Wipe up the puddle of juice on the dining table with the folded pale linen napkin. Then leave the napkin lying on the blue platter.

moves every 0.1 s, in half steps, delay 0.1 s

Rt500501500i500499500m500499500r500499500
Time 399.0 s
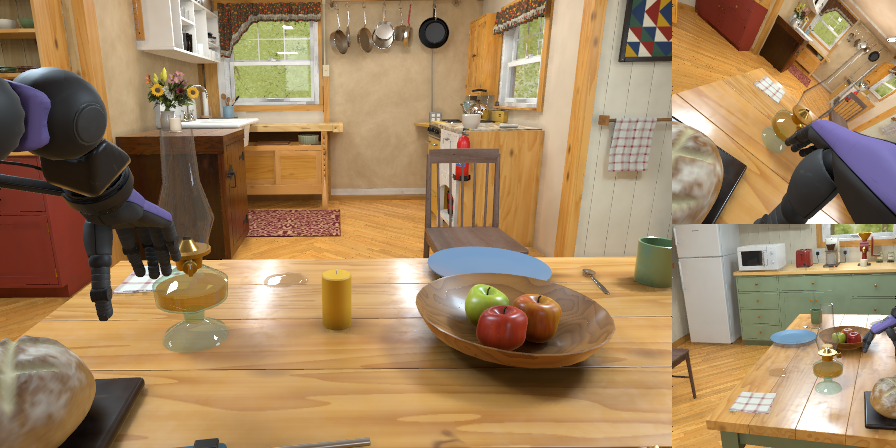C515 R436556378499600500498500600093t515490622i521603619m504605623r487605619l472601598e377480338

R496502501500504500500t500509500i500492502m500491500r500491500l500494503
R487504502499512498500t500512500i500490503m500488500r500488500l500492504
R471506504499520498500t500511500m500488500r500489500l500492504
R459504508500526500500t500511500i500492502m500488500r500490500l501494503
R446498515500532500500t500511500i500490501m500489500r500490500l501493503
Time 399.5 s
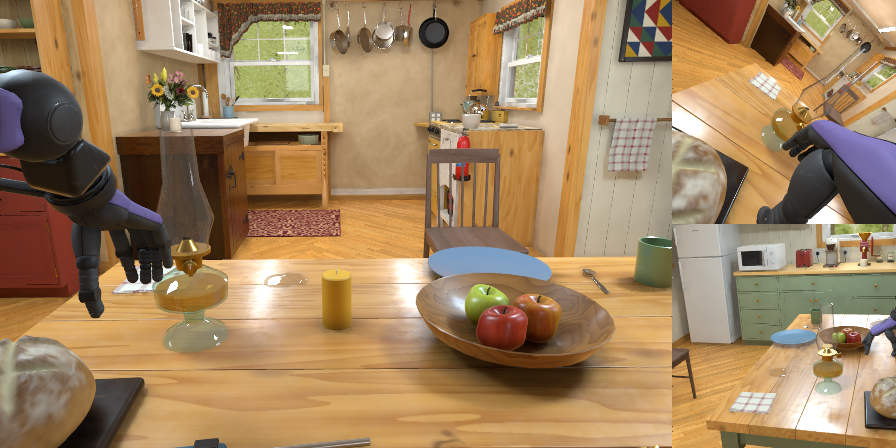C515 R432557379500600500509500600076t515502622i521594622m504593623r488593620l472594602e370486339

R434488522500534500500i500490501m500495500r500496500l501492503
R424478535500530500500t500500499i500494500m500496500r500497500l500496501
R423468548502526499500t500499500r500497500l500497501
R426464561502518499500
R433464573500510500500t500502500
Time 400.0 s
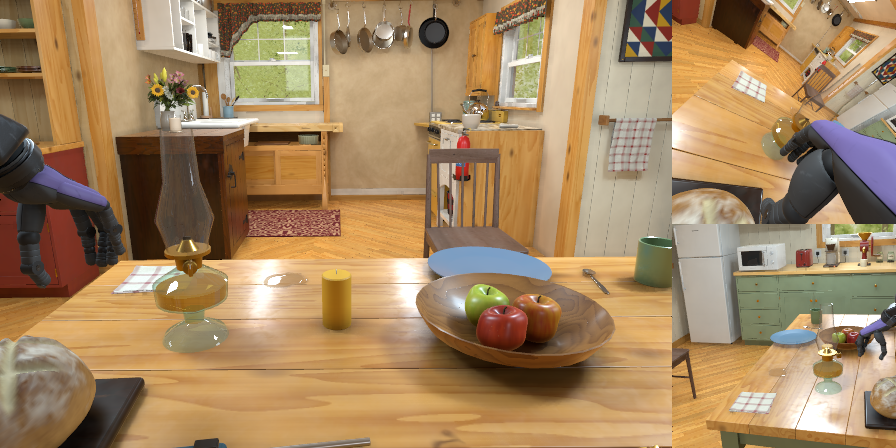C515 R413551388500600500536500593059t515509622i521583623m504583623r488585620l472586605e342497345

R447464582500502500500t500501500i500499500
R455466589501496502500t500502500i500500501
R465470594501492502500
R475474599502488499500
R480476603502486499500t500501500
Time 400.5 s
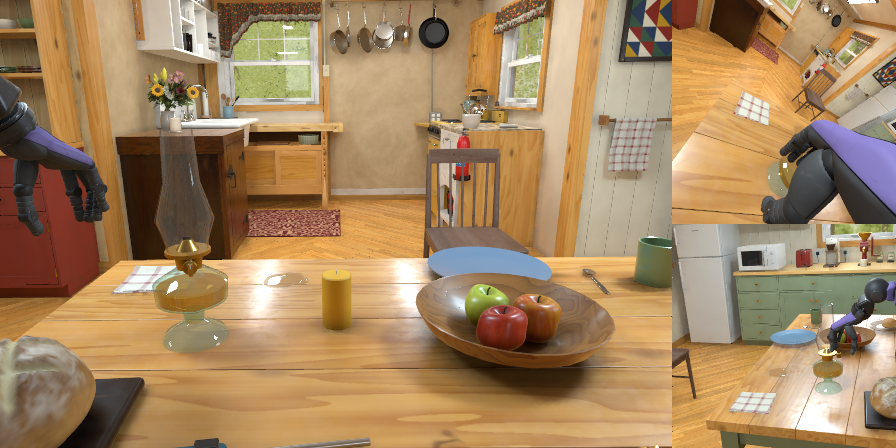C515 R399541414500600499533500594057t515511622i521583624m504583623r488583620l472585606e334499350

R483478603501484502500
R493478603501484502500
R495482604500484500500
R498482604502484499500
R500482603502482499500
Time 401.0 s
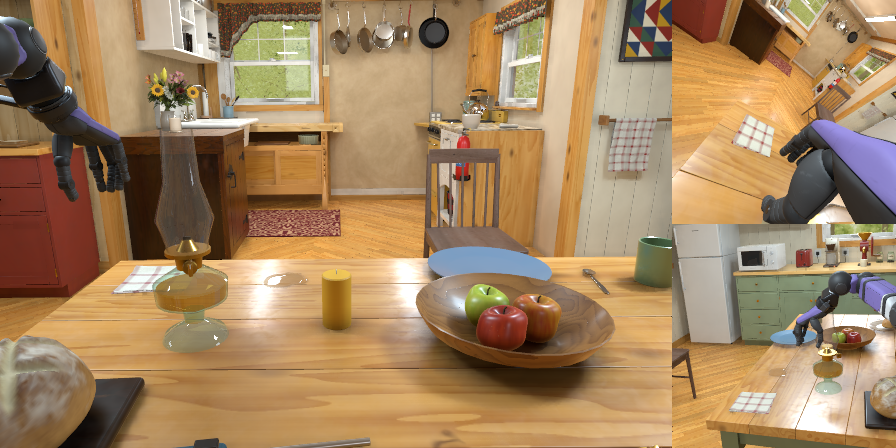C515 R397536442500600499519501598056t515512622i521583624m504583623r488583620l472585606e346495362

R503482603501482502500
R507482605501484502500
R508482604502484499500
R507482602502482499500
R510480600502482499500
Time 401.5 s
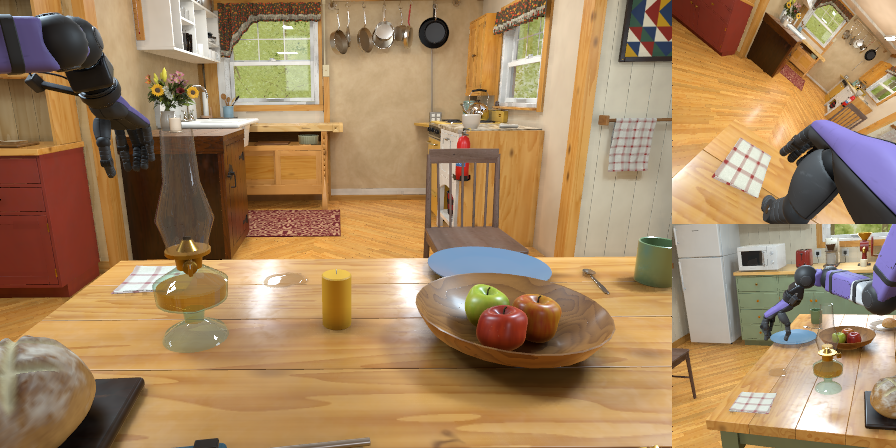C515 R397532468500600499504501600056t515512622i521583624m504583623r488583620l472585606e357487377

R513480598502484499500
R510484583502486499500
R508486564502490499500
R506492538500494500500
hold
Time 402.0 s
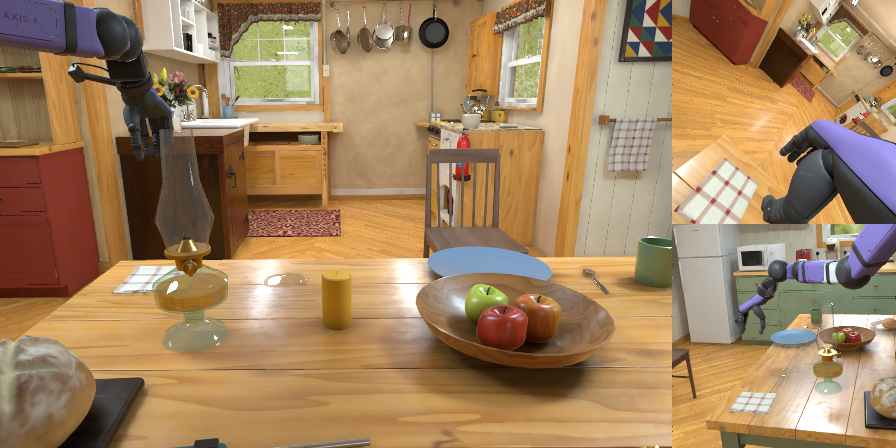C515 R400527490500600499491501600056t515512622i521583624m504583623r488583620l472585606e366472395

R501500502
hold
hold
R499504498
R500512500e499514498
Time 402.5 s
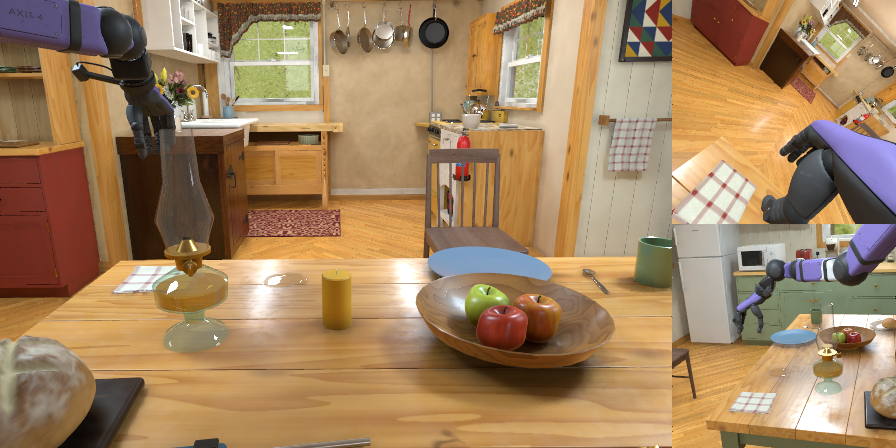C515 R400528491500600499491501600056t515512622i521583624m504583623r488583620l472585606e367470397

R500524500e502526499
R499534498e502536499
R502542499e499540498
R500552500e499544498
R500552500e499544498
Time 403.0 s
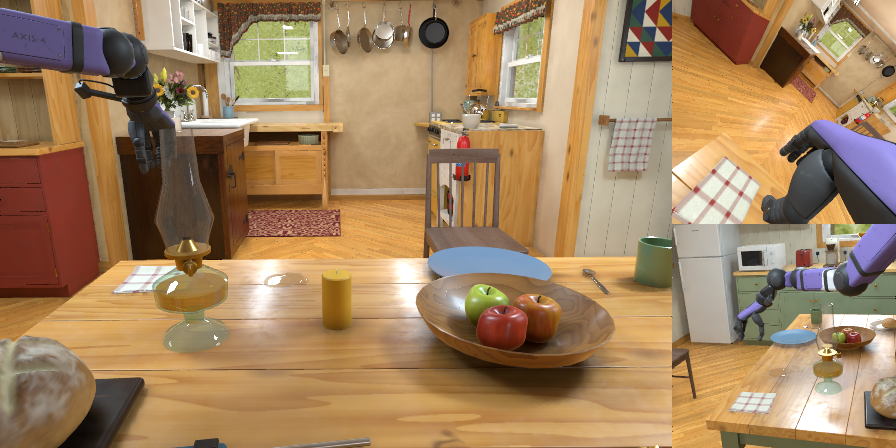C515 R400536491500600499491501600056t515512622i521583624m504583623r488583620l472585606e367477397

R500544500e499542498
R501538502e500542500
R500540500e500544500
R500546500e499544498
R500542500e499542498
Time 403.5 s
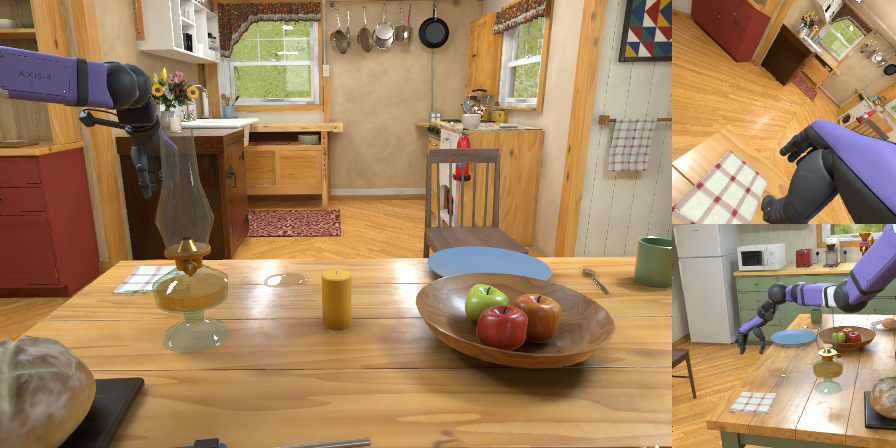C515 R400550491500600499491501600056t515512622i521583624m504583623r488583620l472585606e367491397

R500540500e500542500
R500540500e500542500
R500542500e500542500
R500542500e500542500
R500542500e500542500
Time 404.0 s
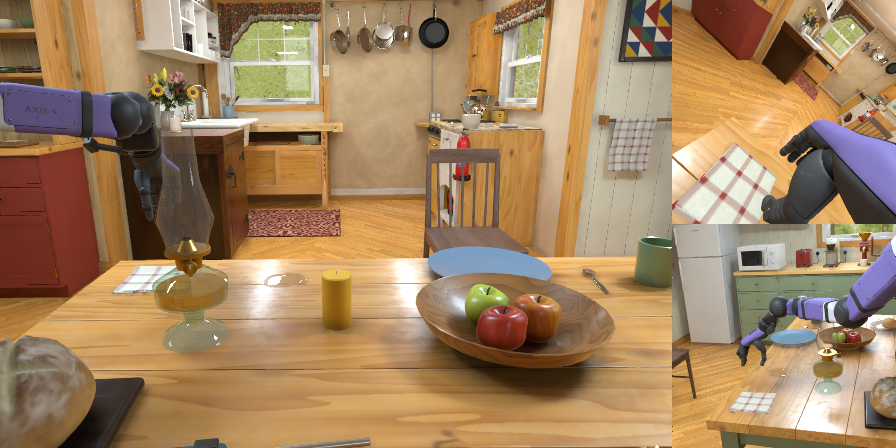C515 R400561491500600499491501600056t515512622i521583624m504583623r488583620l472585606e367503397

R500540500e500542500
R500542500e500542500
R500540500e500542500
R500536500e500542500
R500524500e502536499
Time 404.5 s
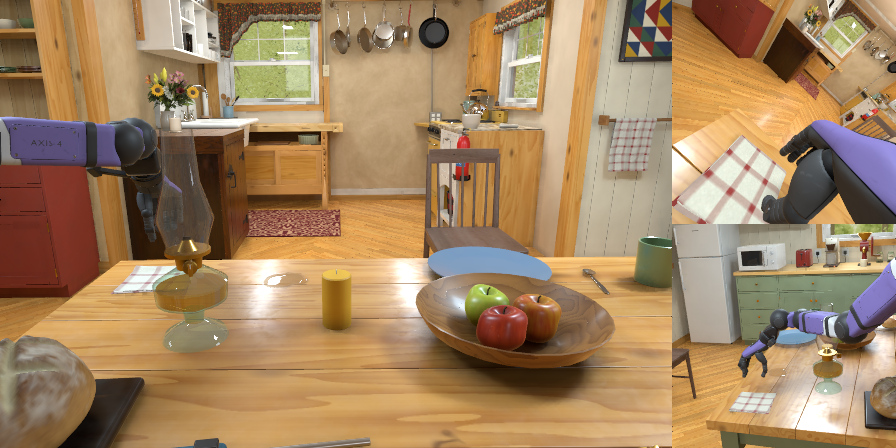C515 R400572491500600500491500600056t515512622i521583624m504583623r488583620l472585606e367514397

R500512500e502520499
hold
hold
hold
hold
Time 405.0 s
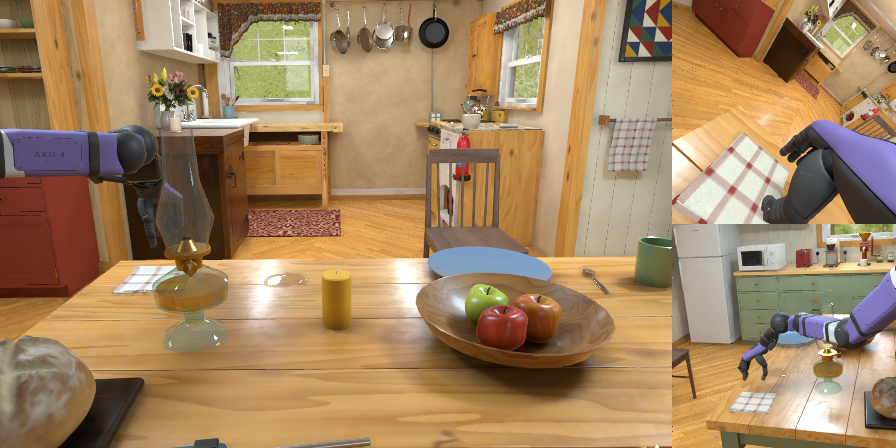C515 R400574491500600500491500600056t515512622i521583624m504583623r488583620l472585606e367517397

R500504500
R500512500e500512500
R500528500e500530500
R500544500e499542498
R500550500e499544498
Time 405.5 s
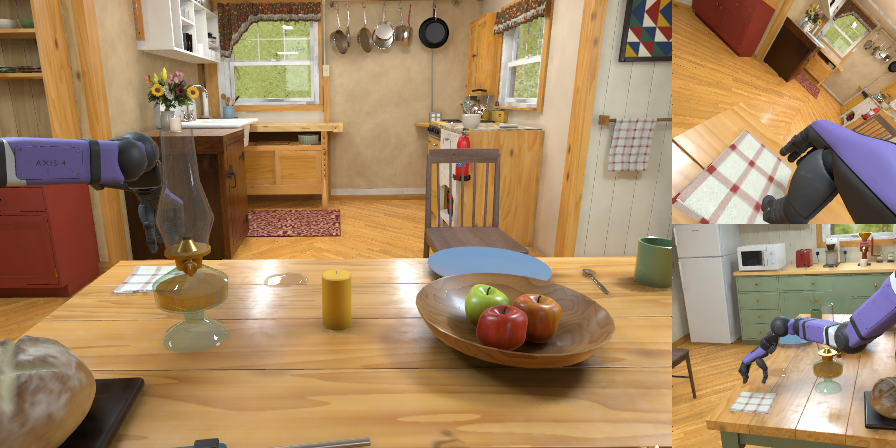C515 R400578491500600499491501600056t515512622i521583624m504583623r488583620l472585606e367520397

R500548500e499544498
R500540500e500544500
R500524500e502534499
Re500514500
hold
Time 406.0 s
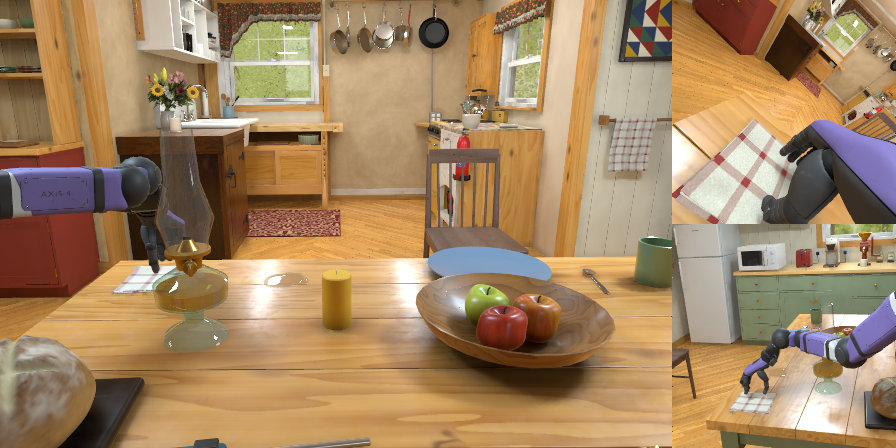C515 R400588491500600500491500600056t515512622i521583624m504583623r488583620l472585606e367531397

hold
hold
hold
R494510515
R487520530501500502500
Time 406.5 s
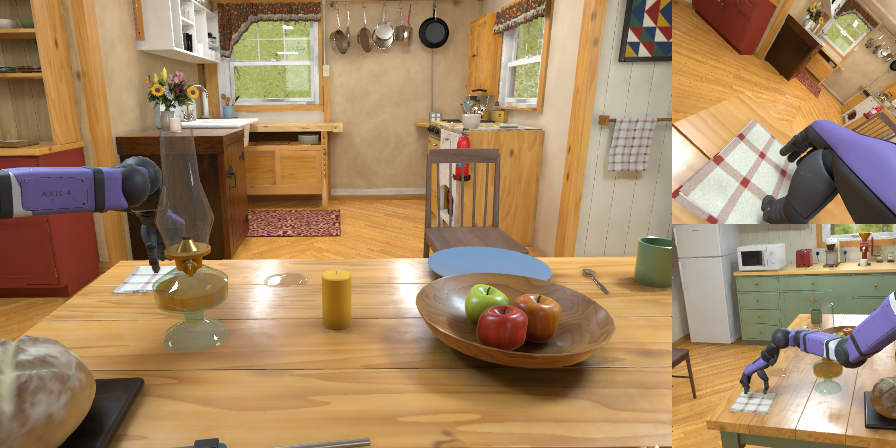C515 R400589492500600499491501600056t515512622i521583624m504583623r488583620l472585606e367530398

R485532536
R490542530502500499500
R493542518
R498532507
R497526500t500503500i500505500m500499500r500498500l500498501
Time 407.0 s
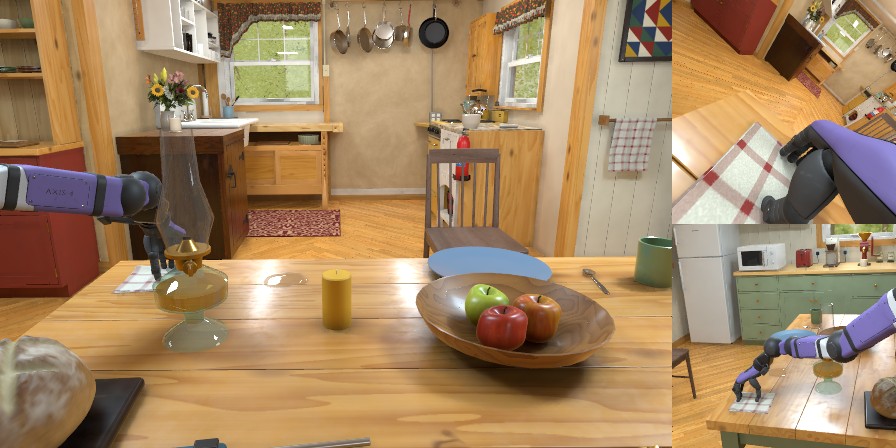C515 R398596499500600500491500600057t516511622i521583624m504582623r488583620l472585606e367526403

Rt499511499i500501500m500497500r500497500l500497501
Rt499519497i500496500m500496499
Rt500522496i500492500m500495499
Rt500517497r500499500l500499500
Rt500506499i500496500r500498500l500498500
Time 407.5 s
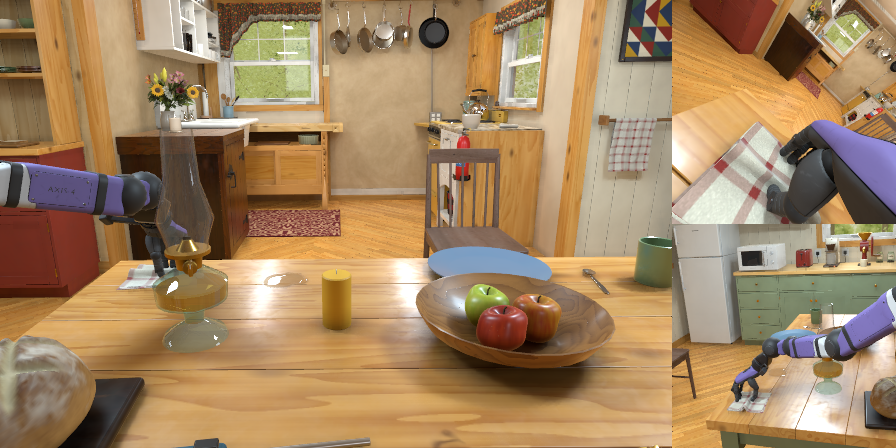C515 R398596500501600501491499600038t516527619i521582623m504578622r488581620l472582606e367525404

Rt500497501i500498500r500497500
Rt500495502i500497500m500497501r500495500l500496501
R495520486t500497502i500496500m500496501r500495500l500496501
R494510485t501509498i500489499m500493499l500496501
R494500485t502523492i500481498m500488498r500497500l500497500
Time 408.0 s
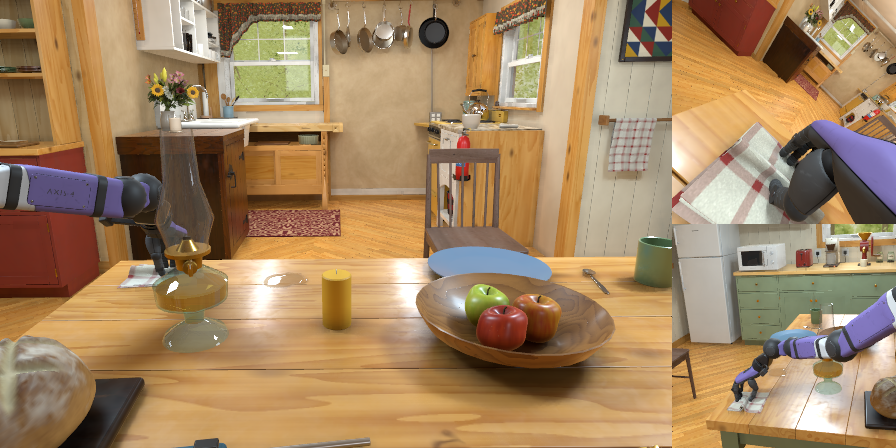C515 R398596499500600502490498600031t516531619i521579623m504575622r488575620l472577607e366527403

R496498488t503528487i500478496m500487497r500496500l500496500
Rt503523489i500481496m500488498r500494500l500494500
R500498500t502513494i499486496m500490498r500492500l500493500
Rt501511495i499486496m500491498r500493500l500493500
Rt501512494i499485496m501491498r500494500l500494500
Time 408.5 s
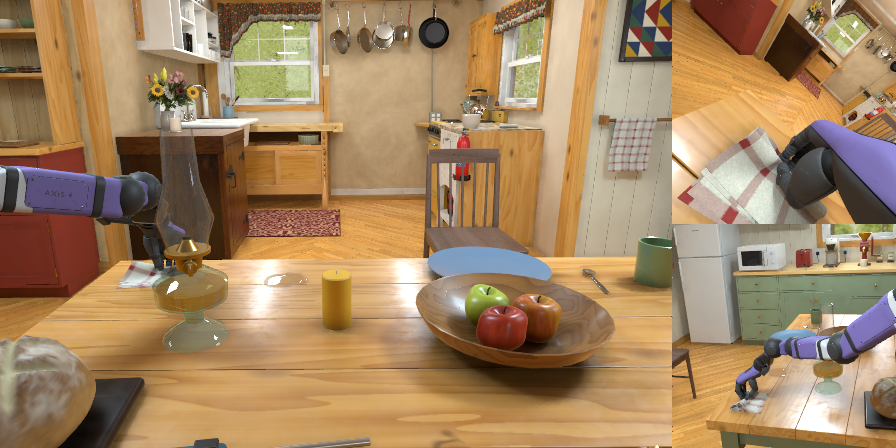C515 R397596498500600501491499600000t518551613i520565622m504562621r488566620l472568607e366527402

Rt502513493i500483495m501491498r500496500l500495500
Rt502514492m501490497r500496500l500496500
Rt502515492i500482495
Rm500490496l500498500
Rt502516491i499481494m500489496r500498500l500498500
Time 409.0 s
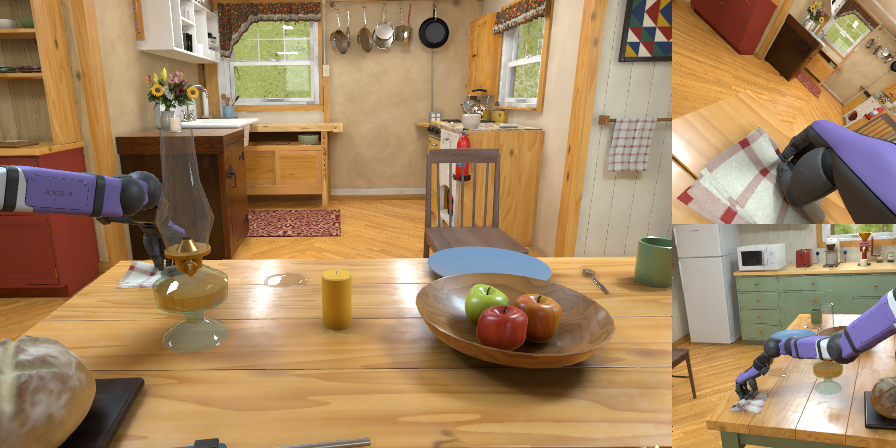C515 R397596498500600500491500600000t518552614i521565622m504561622r488561620l472562607e366527402

Ri499480494m500488496r500498500l500498500
Ri499479494r500498500
Rt502517490l500498500
Ri499478493m502488495r500498500
Rt502518489l500498500
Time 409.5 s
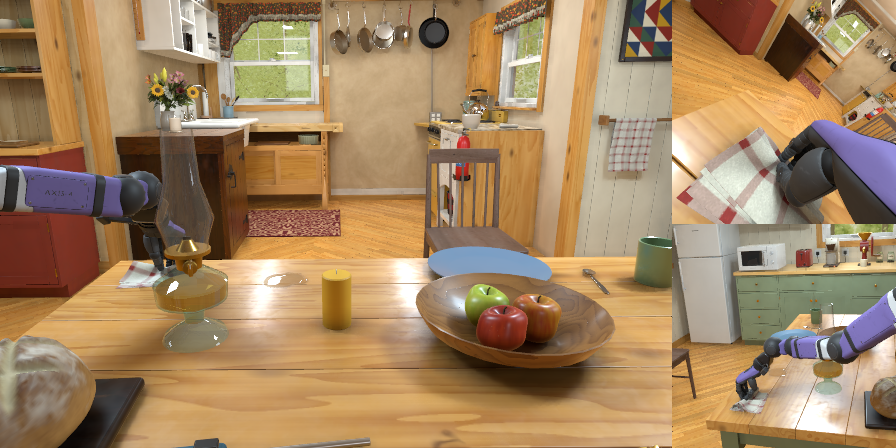C515 R397596498500600500491500600000t518552614i522565623m503559622r488558620l472559607e366527402

Rr500498500
Ri498477493
Rt501519489
Rm500487495
Rr500499499l500499500
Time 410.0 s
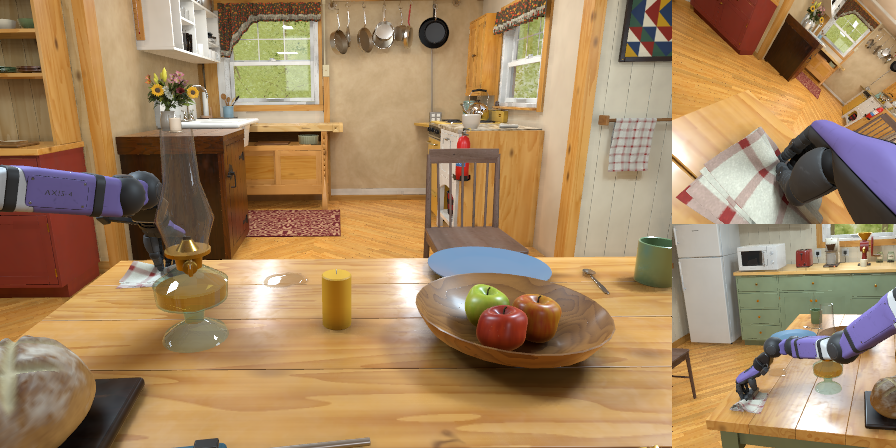C515 R397596498500600501491499600000t519552615i521565623m505559623r488556620l472558607e366527402

Rt502520487i499476492
R499486498m500486494r500498500l500498500
R499464498i498476492
R502436503
R505414506t501520487i497476492
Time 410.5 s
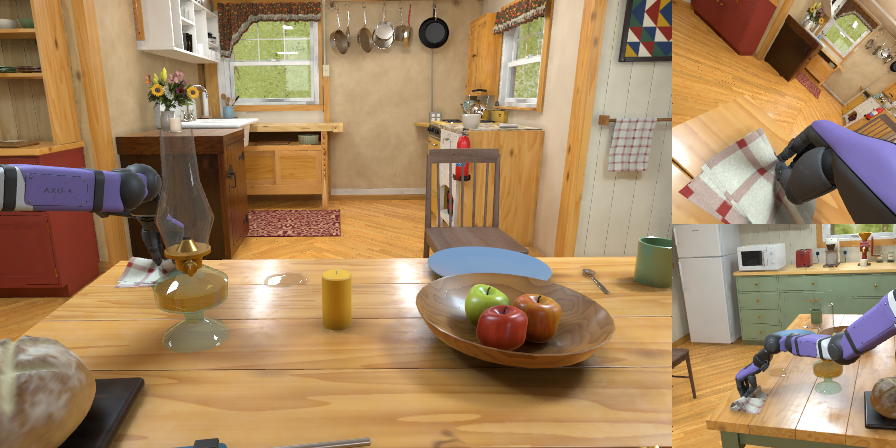C515 R397590498500600500491500600000t519552615i521565623m503553622r488554620l472556607e366528402

R507400510t502521487i500475492
R508396511r500499500l501499500
R510394517
R512394519t500521486m501493497
R510394520i496474491r500499500l500499500
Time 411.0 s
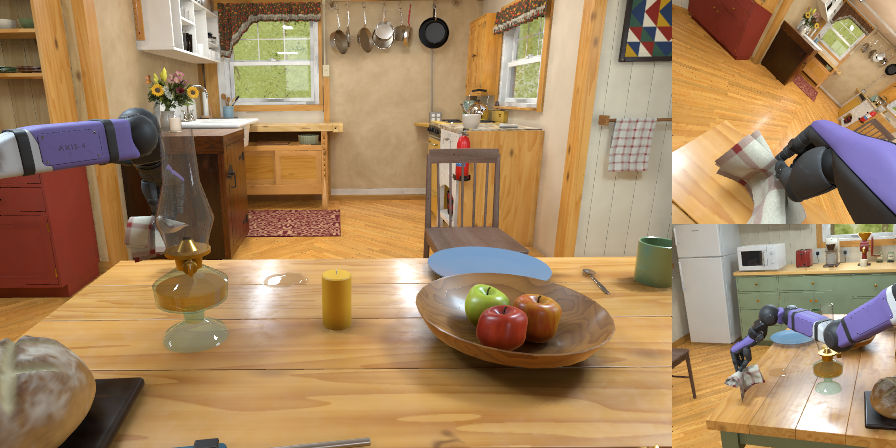C515 R399563501500600501491499600000t520554616i524565623m504547619r488553620l473555607e371520405

R510394520
R510396520l500499500
R510400517
R509414516
R507432512r500499500
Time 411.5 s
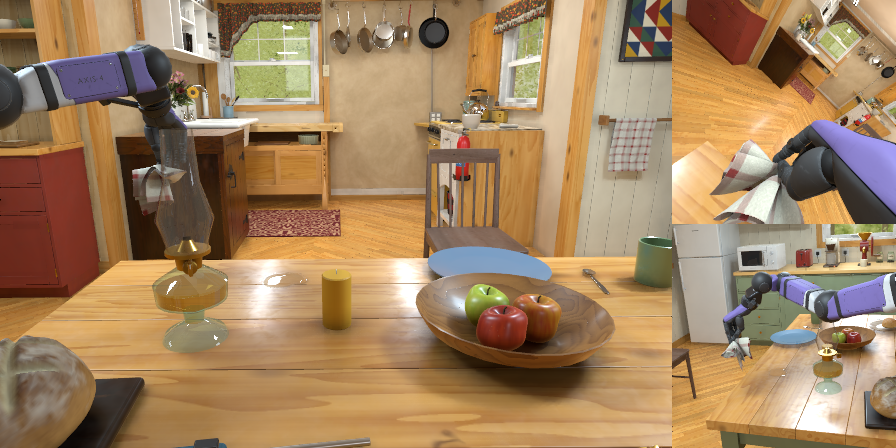C515 R402533507500600501491499600000t518556615i526563623m504545618r488552620l473554607e379495414

R502458506
hold
hold
R500502500
hold
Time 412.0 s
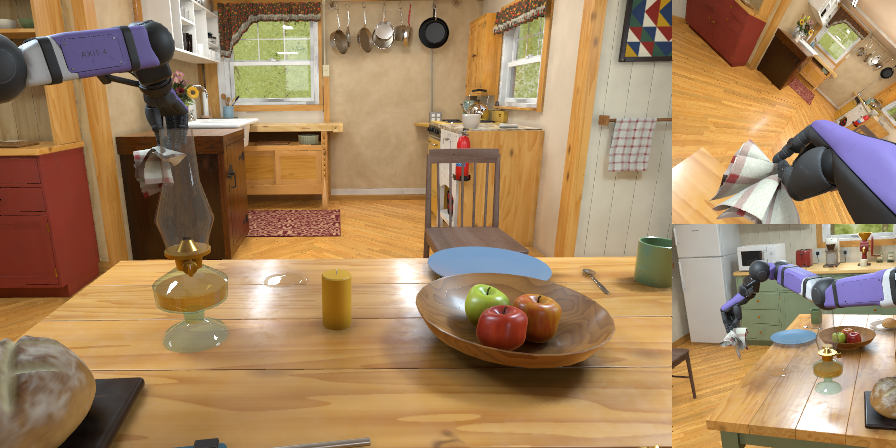C515 R402528508500600500490500600000t518556615i527563623m504545618r488552620l473554607e380490415

hold
hold
hold
hold
hold
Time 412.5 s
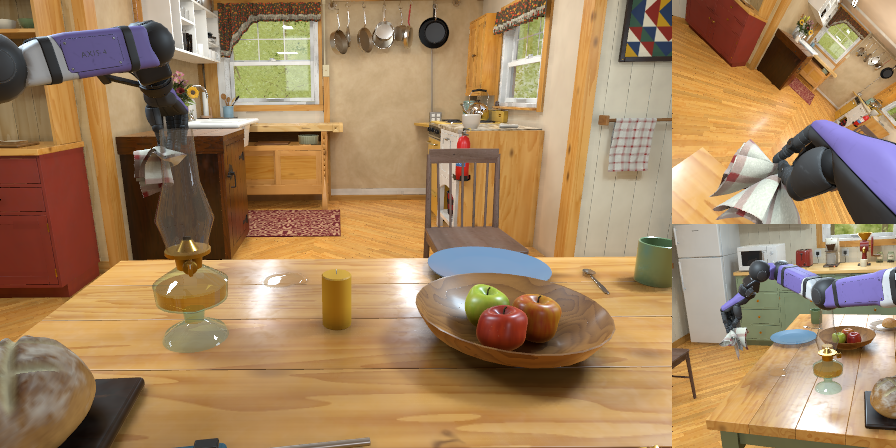C515 R402528508500600500490500600000t518556615i527563623m504545618r488552620l473554607e380490415

hold
hold
hold
hold
B500497502
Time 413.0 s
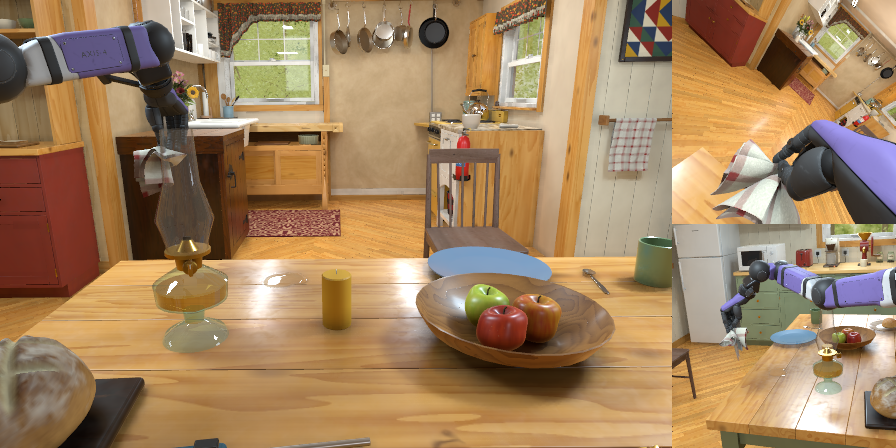C515 R402528508500600500490500600000t518556615i527563623m504545618r488552620l473554607e380490415

B500492505
B500486508
B500480511
B499475514
B498470517
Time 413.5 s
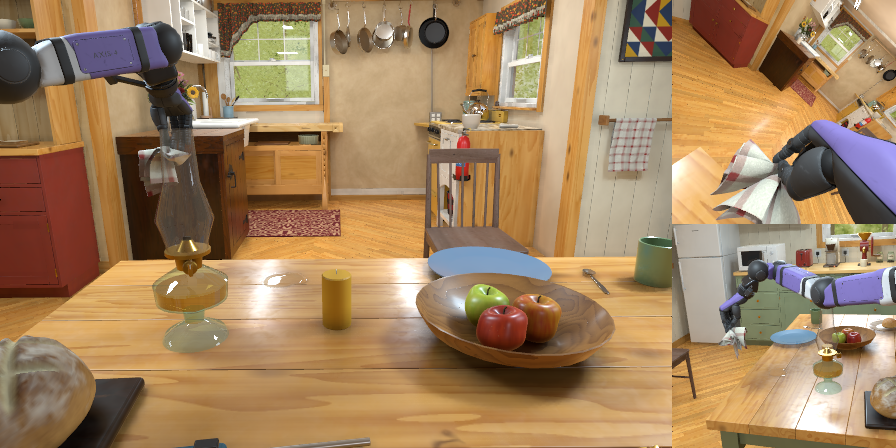C515 R405528510500600500488500599000t518556615i527563623m504545618r488552620l473554607e384490417

B498465520
B498460523
B497455526
B495451528
B494447530
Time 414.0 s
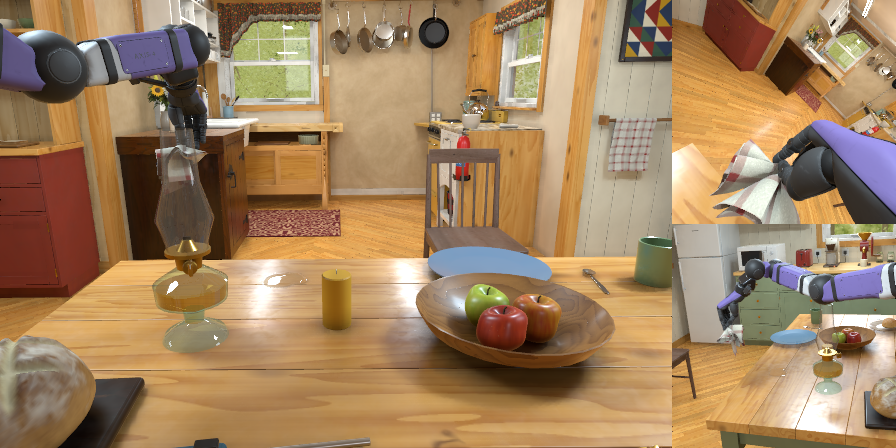C515 R413528517500600500478500598000t518556614i527563623m504545618r488552620l473554607e402490422

B493443532
B490440534
B488437536
R500500500 B486434537
B483432538
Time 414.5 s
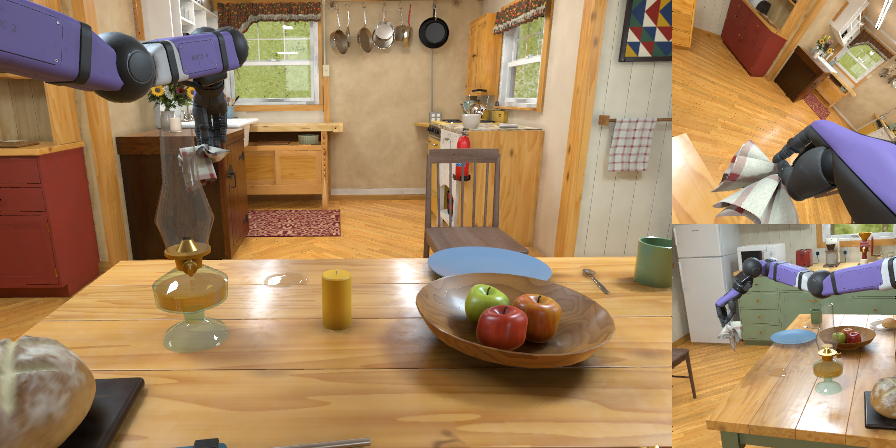C515 R423528523500600500467500594000t517556614i527563623m504545618r488552620l473554607e420490427

B481432539
B479431540
B477431540
B474431540
B472432540
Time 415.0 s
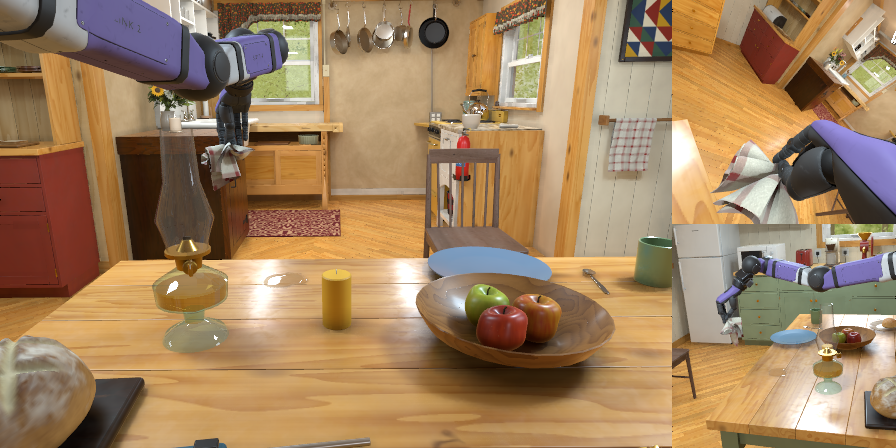C515 R436528527500600500452500588000t517557614i527563623m504545618r488552620l473554607e452490433

B470434540
B469436539
B468438538
B467442537
B467445536
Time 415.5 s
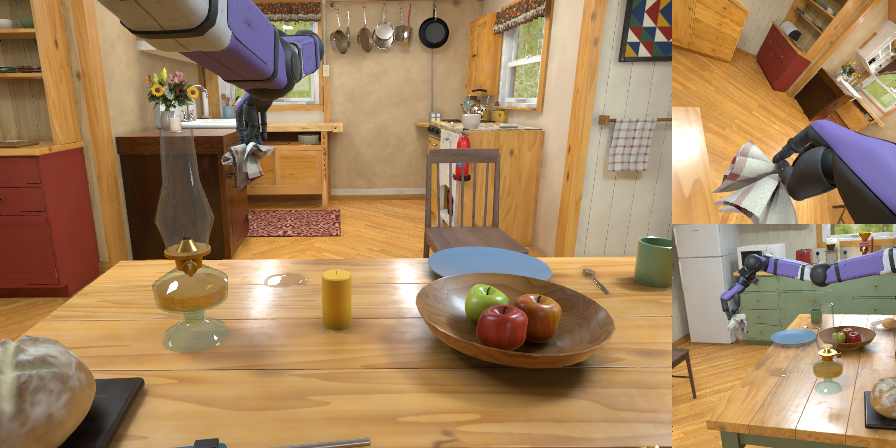C515 R449528527500600500439500580000t517557614i527563623m504545618r488552620l473554607e478490436

B468449534
B468453532
B469457530
B471461528
Rt503517488 B473465525
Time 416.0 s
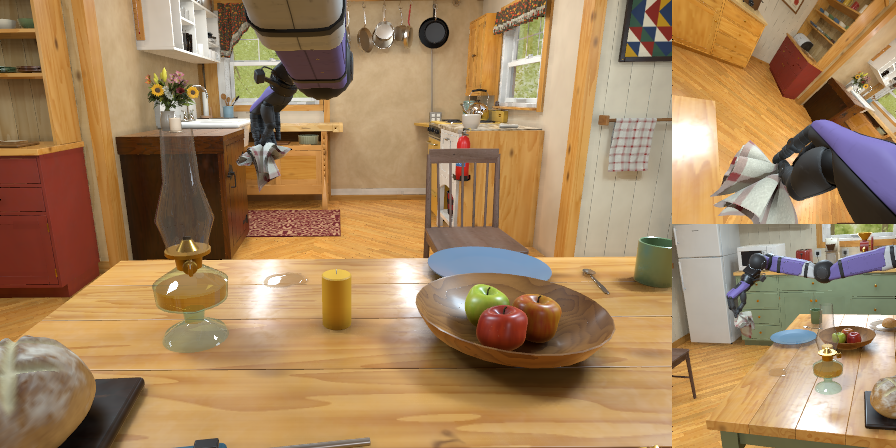C515 R457528524500600500430500572000t517557614i527563623m504545618r488552620l473554607e497490438

B475469523
B477474520
B480478517
B484482514
B487486512
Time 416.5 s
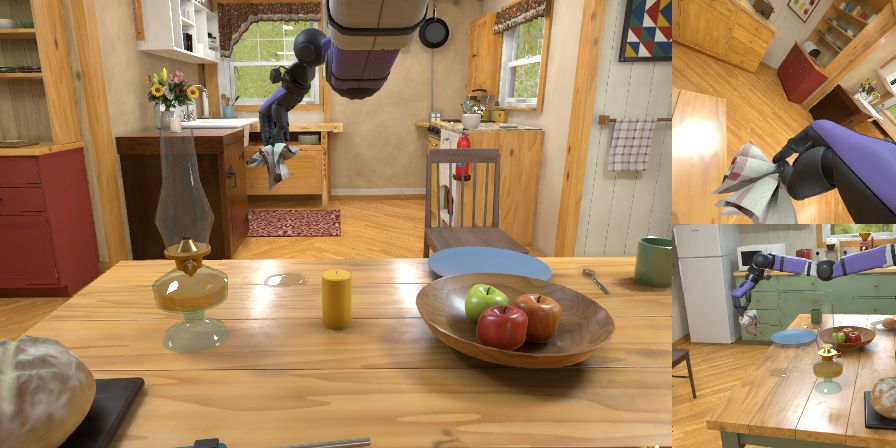C515 R463528521500600500426500567000t517557614i527563623m504545618r488552620l473554607e507490438

B491490508
B495494505
hold
hold
hold
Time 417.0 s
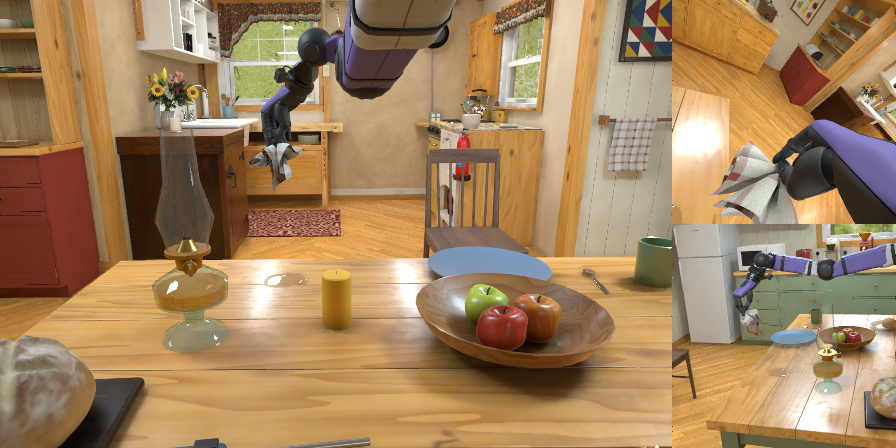C515 R463528520500600500424500565000t517557614i527563623m504545618r488552620l473554607e511490438

hold
hold
hold
hold
hold
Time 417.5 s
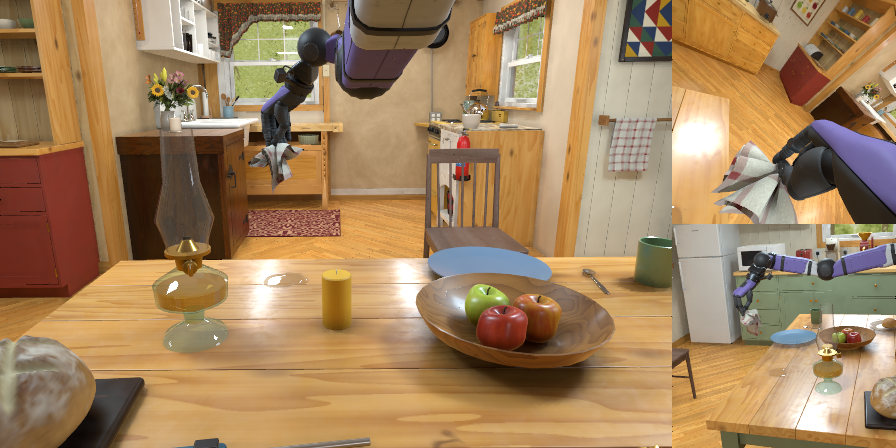C515 R464528520500600500424500565000t517557614i527563623m504545618r488552620l473554607e511490438

hold
hold
hold
hold
hold
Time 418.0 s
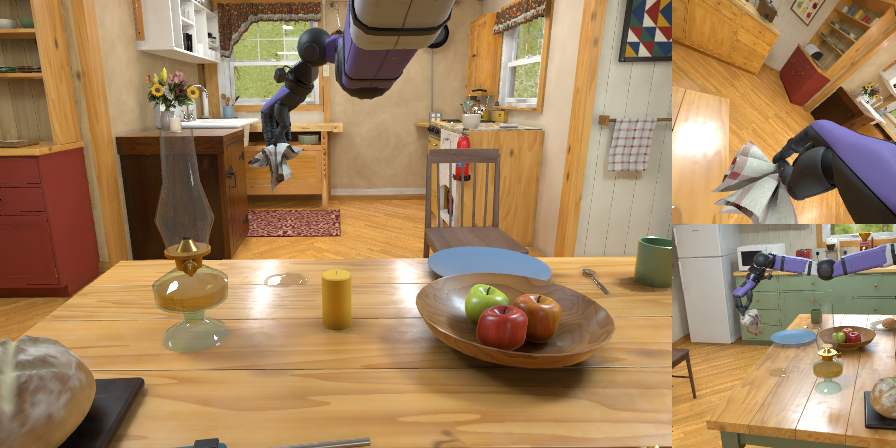C515 R464528520500600500424500565000t517557614i527563623m504545618r488552620l473554607e511490438

hold
hold
R499502498
R501518492500508500500
R504538482500516500500
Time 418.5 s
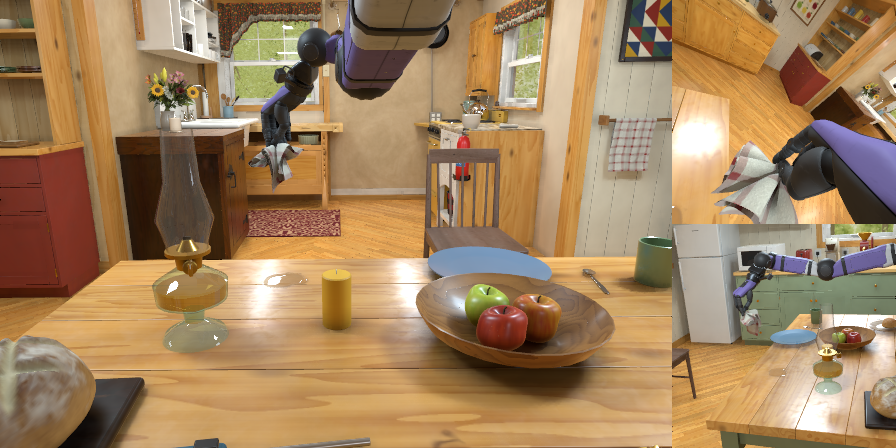C515 R464529519500600500426500567000t517557614i527563623m504545618r488552620l473554607e511493437

R506560468500524500500
R508572461500530500500
R510584453499534498500
R510586450500534500500
R511586442500530500500
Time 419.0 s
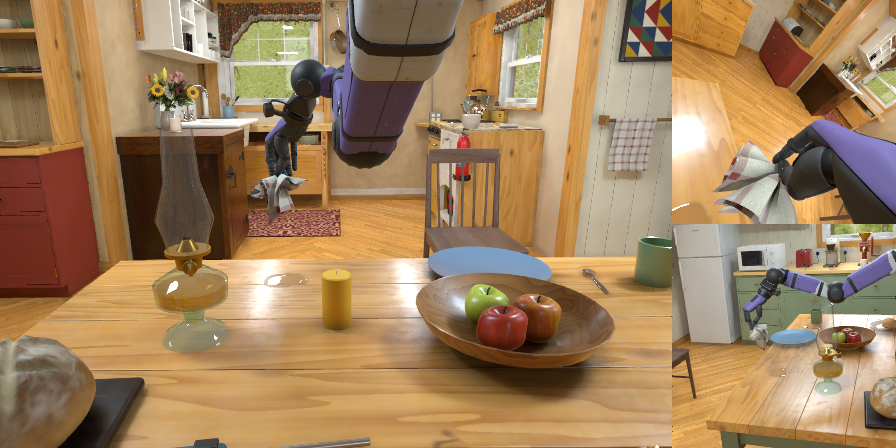C515 R466547510500600500444500583000t517557614i527563623m504545618r488552620l473554607e510516427

R515586434500524500500
R519580428500520500500
R519576426500516500500m501498499
R515568436500512500500
R510562447499510498500
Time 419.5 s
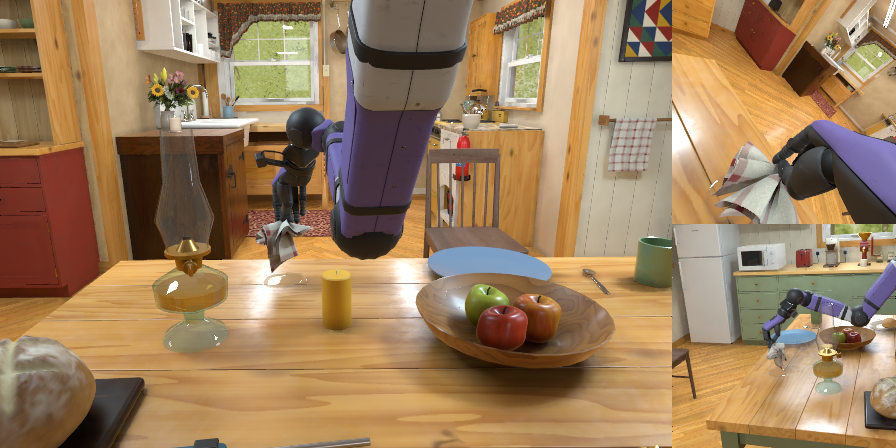C515 R470569492499600500462500593000t517557614i527563623m504546619r488552620l473554607e510543401

R508556461500510500500
R506558478500508500500
R503556500502506499500
R496550521
R492546529
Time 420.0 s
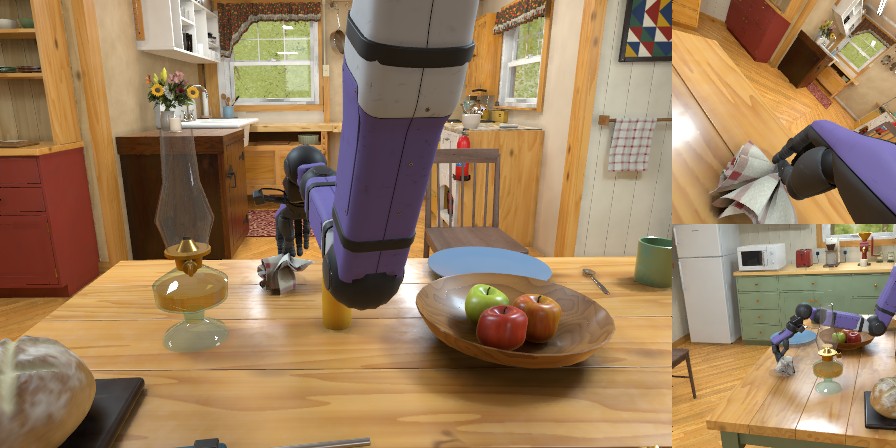C515 R471584486499600500469500595000t518557614i527563623m505546619r488551620l473554607e508553384

R489540536
R489536538
R489532538
R492524533
R500512520
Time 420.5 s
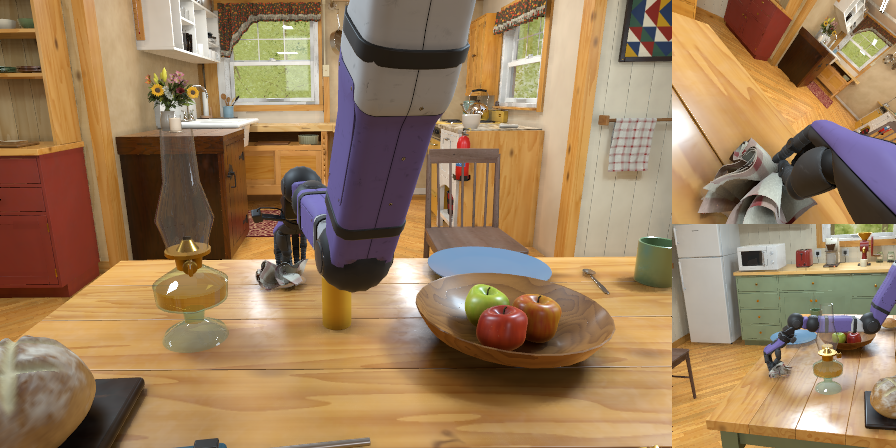C515 R469595495500600500469500595000t518557614i527563623m505545618r488551620l473554607e505550390

R512506509
R517504502
R516502501
R516500498
R512502493
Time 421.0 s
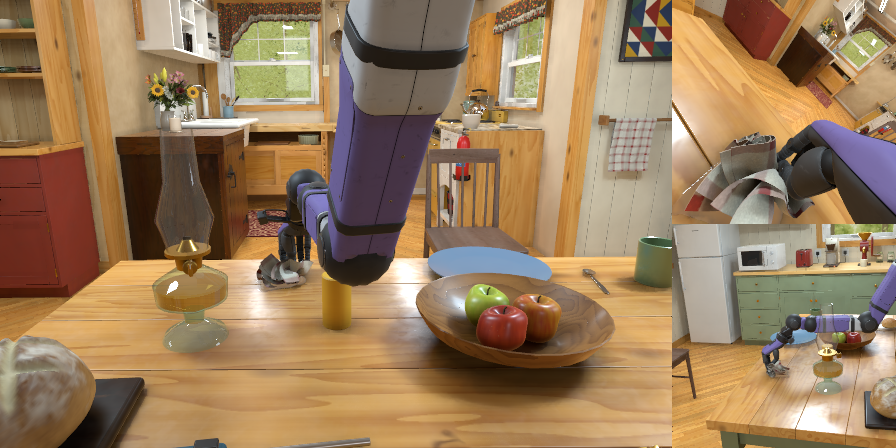C515 R472595497500600500469500595000t517557614i527563623m505545618r488551620l473554607e506549392

R506502488
R498502487
R490502487
R486502491
R484502492
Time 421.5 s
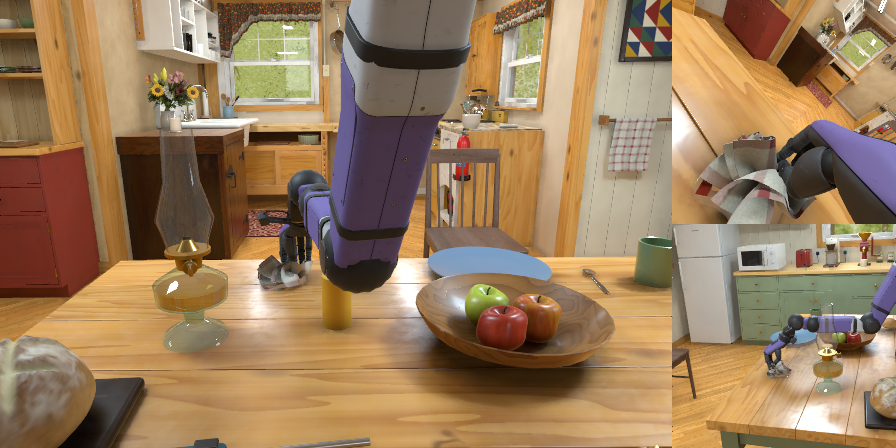C515 R471596494500600500469500595000t517557614i527563623m505545618r488551620l473554607e506550389

R484500492
R484502492
R484502495
R482502496
R483502498
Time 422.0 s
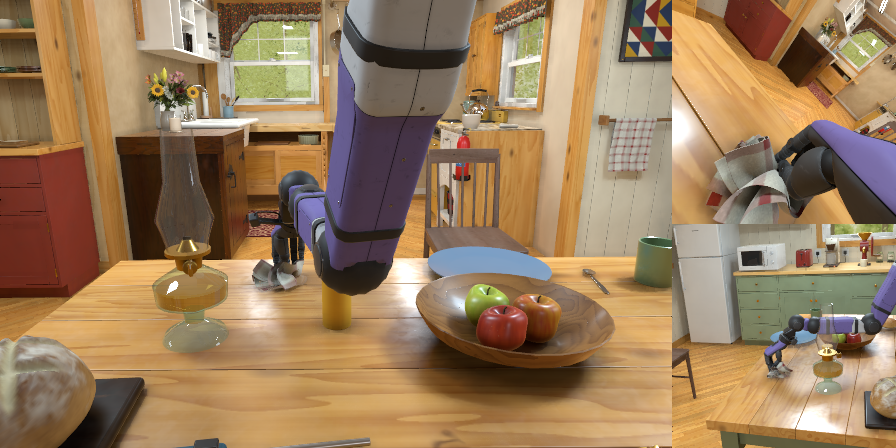C515 R467595493500600500469500595000t517557614i527563623m505545618r488551620l473554607e505550388

R484500499
R483500500
R484502505
R489502508
R497500512
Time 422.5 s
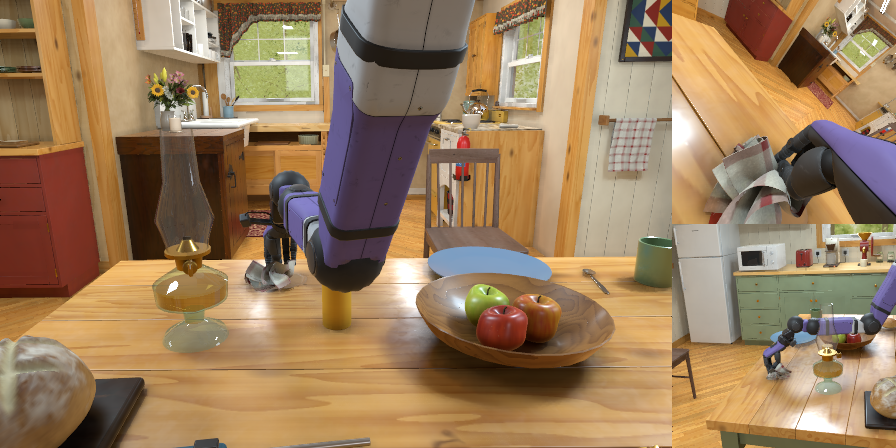C515 R463596493500600500469500595000t517557614i527563623m505545618r488551620l473554607e503550389

R504500512
R511500512
R516500511
R516500508
R515500506
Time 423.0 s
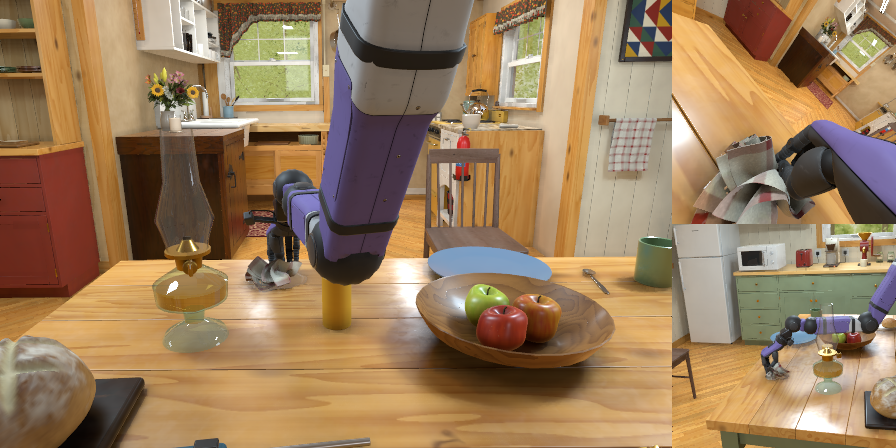C515 R466595496500600500469500595000t517557614i527563623m505545618r488551620l473554607e503548392

R516502505
R516502505
R515500504
R517500502
R518502501
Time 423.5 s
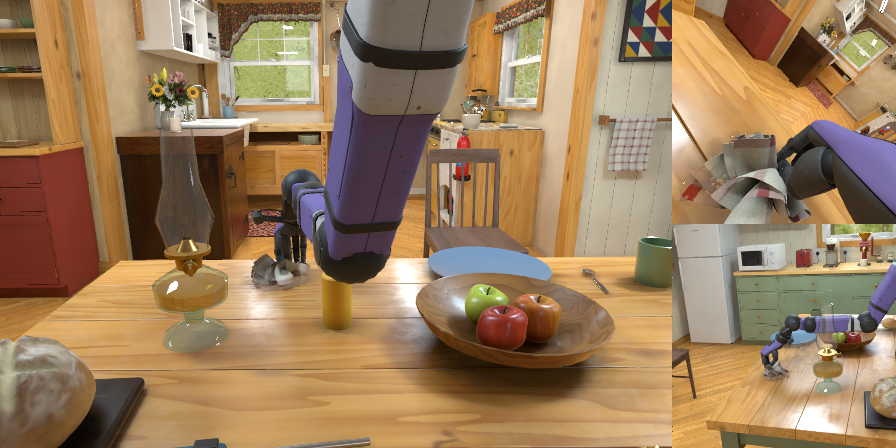C515 R470595498500600500469500595000t517557614i527563623m505545618r488551620l473554607e505548393

R517502500
R515500496
R514500495
hold
hold
